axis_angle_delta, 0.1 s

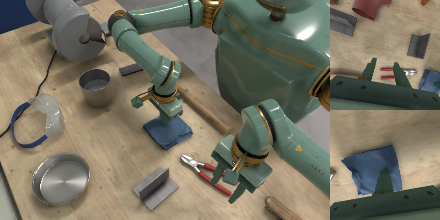R 440 -79 15, 1 1 -100, -2 -100 -1, 0. L 504 219 130, 26 -1 -96, 4 -100 2, 45. Camera 779 351 747, -39 -50 -78, -78 62 0

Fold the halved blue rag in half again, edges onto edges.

right position: -0.1 -0.4 -0.2; rotation: -0.26 0.96 0.08 0.1
left position: 0.0 0.0 0.0
